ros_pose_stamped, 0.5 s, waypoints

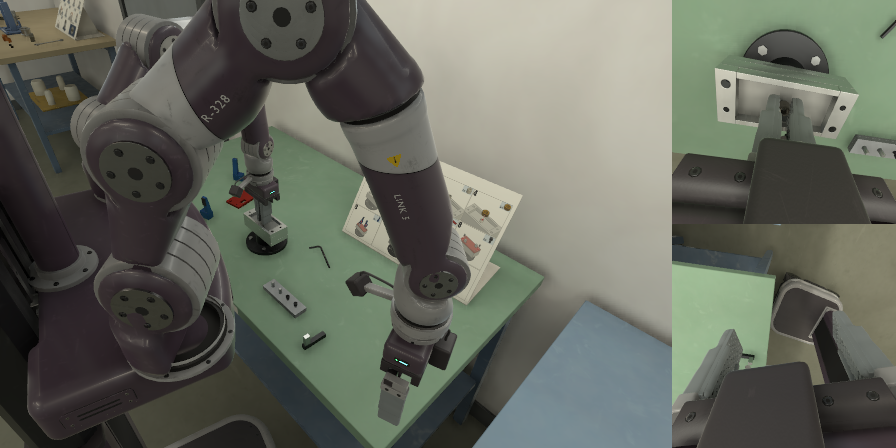R 308 -338 1086, 0 0 -100, -84 -54 0, 94. L 358 337 890, 0 0 -100, 25 -97 0, 11. Base. Camera 59 -560 1602, 40 68 -62, 87 -49 3
right_pose: {position: {x: 0.3080, y: -0.3381, z: 1.0858}, orientation: {x: 0.878, y: -0.479, z: -0.002, w: 0.000}}
right_gripper: {position: 0.0940}
left_pose: {position: {x: 0.3583, y: 0.3373, z: 0.8904}, orientation: {x: 0.992, y: 0.125, z: -0.001, w: 0.002}}
left_gripper: {position: 0.0105}
base: {forward: 0.0000, left: 0.0000, turn_left: 0.000}

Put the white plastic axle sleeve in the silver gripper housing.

right_pose: {position: {x: 0.3077, y: -0.3383, z: 1.0857}, orientation: {x: 0.878, y: -0.479, z: -0.002, w: 0.000}}
left_pose: {position: {x: 0.3592, y: 0.3375, z: 0.8836}, orientation: {x: 0.992, y: 0.125, z: -0.001, w: 0.001}}
left_gripper: {position: 0.0000}
